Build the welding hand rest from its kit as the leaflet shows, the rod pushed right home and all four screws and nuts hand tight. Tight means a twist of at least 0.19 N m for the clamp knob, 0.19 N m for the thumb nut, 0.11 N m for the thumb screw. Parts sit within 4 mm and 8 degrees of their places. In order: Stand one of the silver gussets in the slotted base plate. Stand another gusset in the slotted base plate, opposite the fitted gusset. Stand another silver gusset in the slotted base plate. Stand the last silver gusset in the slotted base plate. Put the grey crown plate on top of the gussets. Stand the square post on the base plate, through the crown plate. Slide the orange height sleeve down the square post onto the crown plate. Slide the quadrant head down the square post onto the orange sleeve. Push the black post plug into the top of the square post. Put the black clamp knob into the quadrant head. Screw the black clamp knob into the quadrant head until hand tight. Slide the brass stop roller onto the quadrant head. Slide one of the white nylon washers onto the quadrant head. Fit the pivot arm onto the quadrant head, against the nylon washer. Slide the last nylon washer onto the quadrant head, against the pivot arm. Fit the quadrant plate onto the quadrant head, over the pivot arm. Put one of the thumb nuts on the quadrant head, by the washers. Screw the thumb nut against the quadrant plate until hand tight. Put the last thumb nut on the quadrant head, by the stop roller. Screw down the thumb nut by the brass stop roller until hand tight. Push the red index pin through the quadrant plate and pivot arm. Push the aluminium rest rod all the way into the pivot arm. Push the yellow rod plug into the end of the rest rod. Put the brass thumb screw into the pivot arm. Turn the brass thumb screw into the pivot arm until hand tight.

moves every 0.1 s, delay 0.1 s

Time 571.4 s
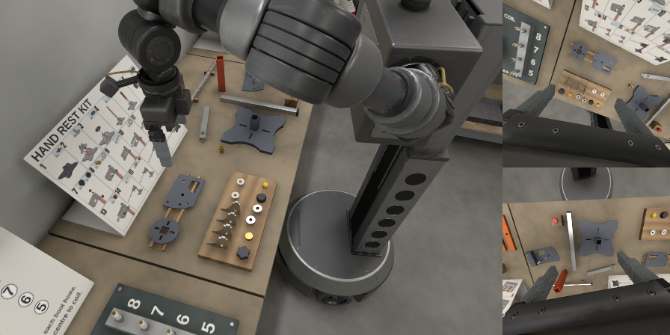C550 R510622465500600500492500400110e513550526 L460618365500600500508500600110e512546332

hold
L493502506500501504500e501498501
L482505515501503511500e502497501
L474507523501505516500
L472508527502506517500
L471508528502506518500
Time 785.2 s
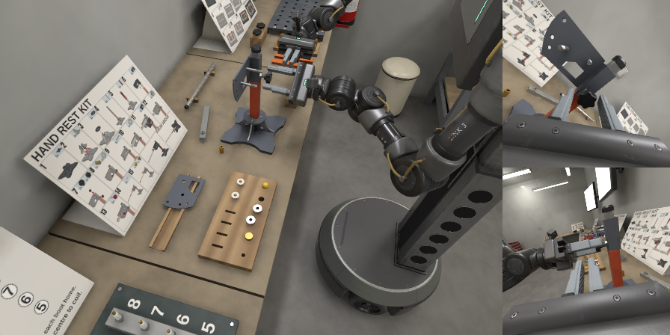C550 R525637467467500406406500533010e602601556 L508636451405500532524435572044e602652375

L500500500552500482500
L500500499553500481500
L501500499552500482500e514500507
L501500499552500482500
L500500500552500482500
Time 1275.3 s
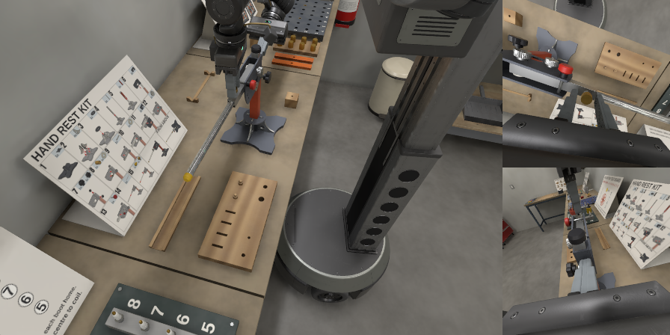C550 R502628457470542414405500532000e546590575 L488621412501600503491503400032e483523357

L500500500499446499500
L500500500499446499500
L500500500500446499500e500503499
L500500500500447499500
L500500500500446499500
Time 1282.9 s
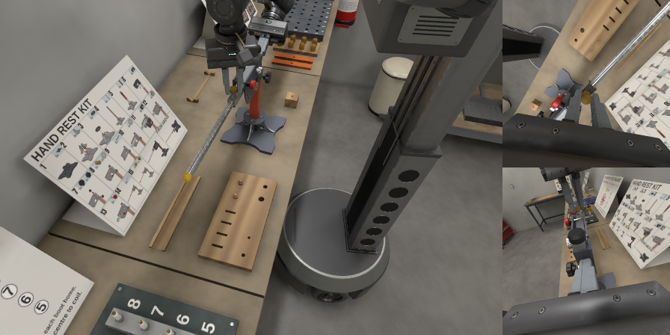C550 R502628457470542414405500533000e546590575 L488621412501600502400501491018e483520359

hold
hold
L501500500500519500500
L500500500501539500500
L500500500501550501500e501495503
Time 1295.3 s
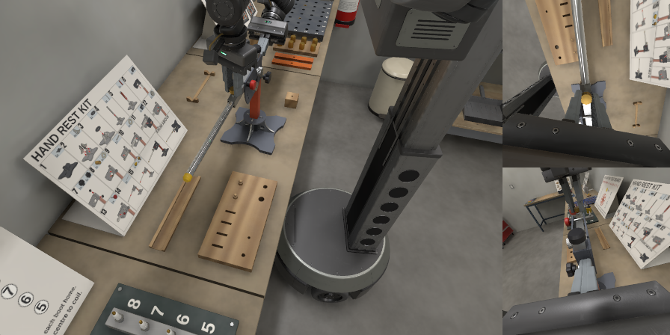C550 R502628457470542414405500533000e545591575 L488622412501600502422499563018e484518360

hold
L500500500500514500500
L500500500500529500500
L500500500500538501500
L500500500500536501500
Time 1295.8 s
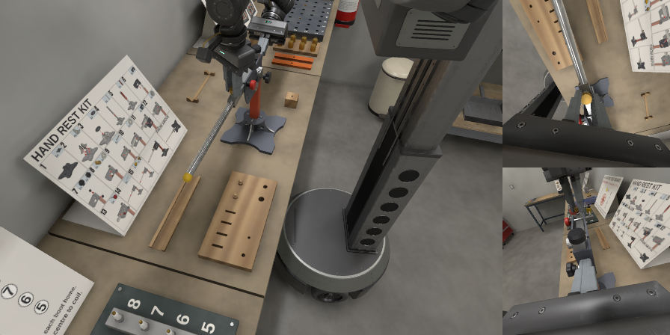C550 R502628457470542414405500533000e545591575 L488622413501600502440499580018e484518360

L500500500500524500500
L500500500500511500500
hold
hold
L500501500500500500515
L500501500500500500514
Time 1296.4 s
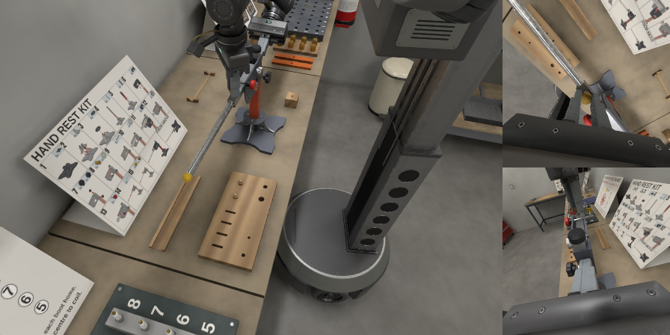C550 R502628457470542414405500533000e545591575 L488622413501600502465498594018e484518360

hold
L500500499
hold
hold
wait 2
L500500500500479499500e500499500
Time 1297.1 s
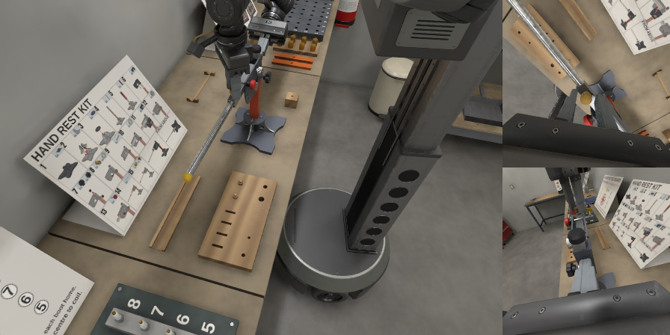C550 R502628457470542414405500533000e545591575 L488622413501600502465499594032e484518360

L500500500500459499500
L500499500500448499500
L500500499500447499500
L500500499499447499500
L500500499499446499500e500502499
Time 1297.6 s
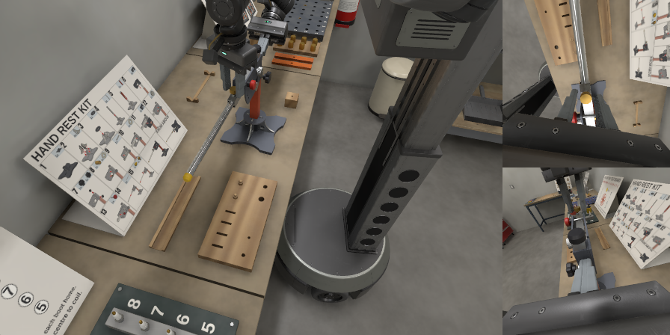C550 R502628457470542414405500533000e545591575 L487622413501600502418499557032e484519359

L500499499499447499500
L500499499500446499500
L500500500500446499500
L500501499500446499500e499504498
L500500499499446499500
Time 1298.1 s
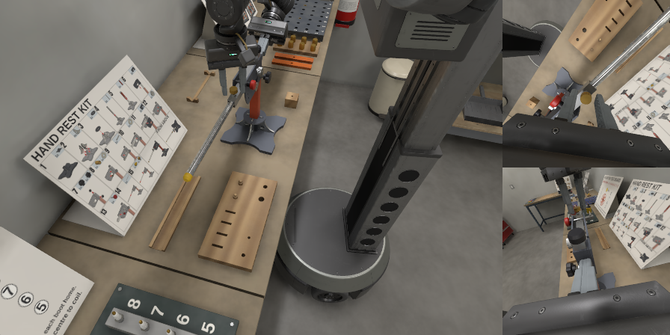C550 R502628457470542414405500533000e545592575 L488622412501600502404502470032e483521358

L500500500499446499500
L501500501500446499500
L501500500500447499500e500503498
L500500499500446499500
L500500499499446499500
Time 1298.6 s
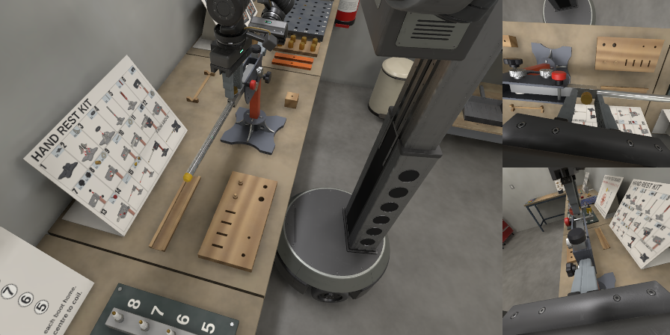C550 R502628457470542414405500533000e545591575 L488622412501600502464503407032e483523357

L500500500499446498500
L500500500500446498500e499503499
L500500500500446499500
L500500499499447499500
L500500499499447499500
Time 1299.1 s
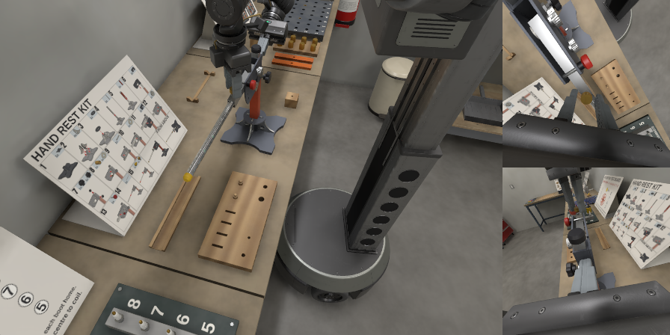C550 R502628457470542414405500532000e545591575 L488621412501600503551502414032e483525357

L500500499500446499500e501503498
L500500500500446499500
L500500500499447499500
L500499500499446498500
L500500500500446498500
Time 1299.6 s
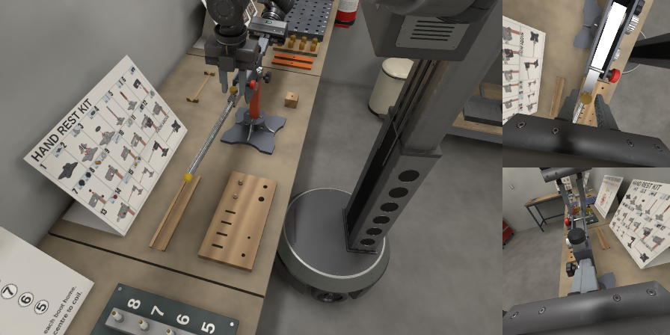C550 R502628457470542414405500533000e545591575 L488621412501600502599500487032e483527356

L500500499500446499500e500503498
L500500499499450499500
L501500500499467499500
L500500500500485500500
hold
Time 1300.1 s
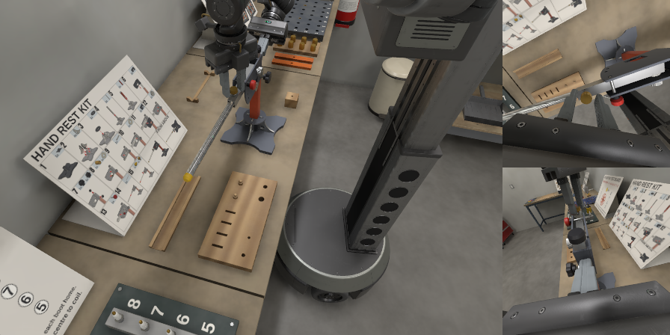C550 R502628457470542414405500533000e545591575 L488622413501600502578498563032e482529355

L500500499
hold
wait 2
L500500500500500500493
hold
hold
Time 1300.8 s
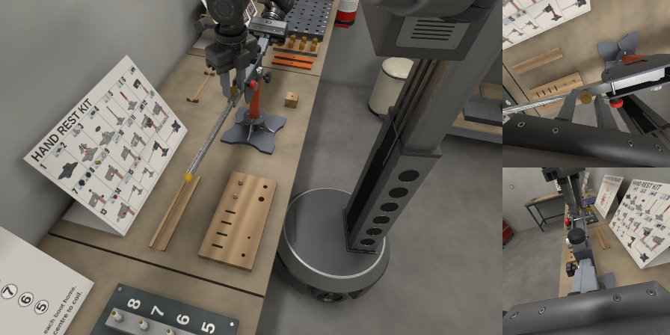C550 R502628457470542414405500533000e545591575 L488622413500600502576498565032e482529355

L500500499500500500493
hold
L500500499500500499493
hold
L500500499500500500493
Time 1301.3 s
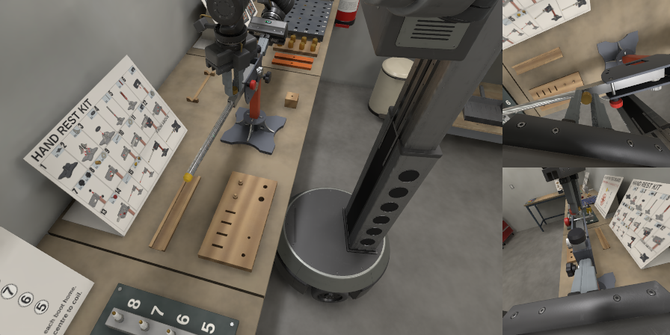C550 R502628457470542414405500533000e545591575 L488622413501600502576498565018e482529355

L500500499500500500504
hold
hold
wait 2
L500500499500521501500
L500500499501543501500e500495502
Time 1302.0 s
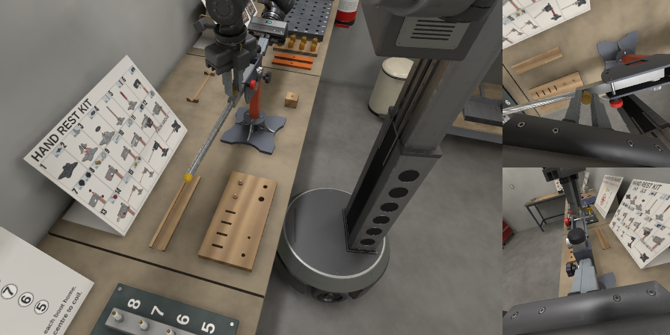C550 R502628457470542414405500533000e545591575 L488622413501600502576498564018e482529355

L500500500501556501500
L500500499500553501500
R500500499 L500500499500536501500
hold
hold
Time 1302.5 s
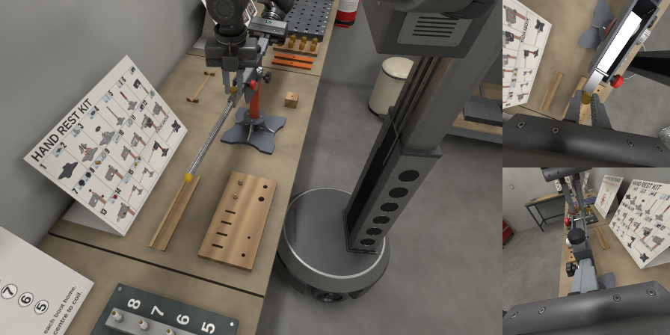C550 R502628457470542414405500533000e546590575 L488622413501600502600499495018e482527356

L500500499500500500500
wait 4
L500500500500521501500
L500500500500543501500
L500500500500556501500
L500500500501554501500e500494502
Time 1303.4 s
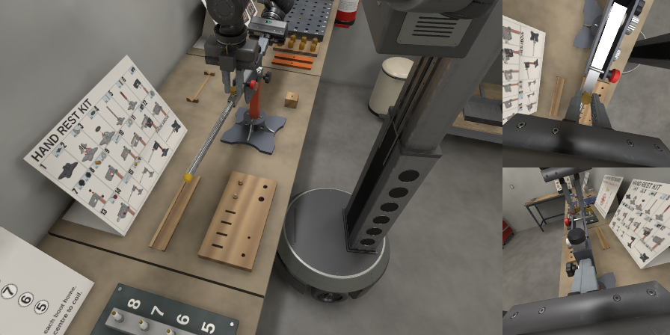C550 R502628457470542414405500533000e545590575 L488622413501600502595500469018e482527356

L500500500501536501500
hold
L500500499500503500500
hold
hold
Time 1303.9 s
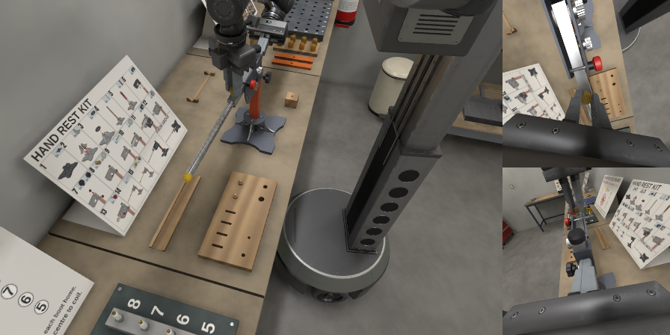C550 R502628457470542414405500533000e546590575 L488622412501600503568501427018e482526356

hold
R500497499 L500498500500521500500
L500498499500542501500
R500498499 L500498499501556501500
L500498499501553501500e501493502
L500498499500536501500
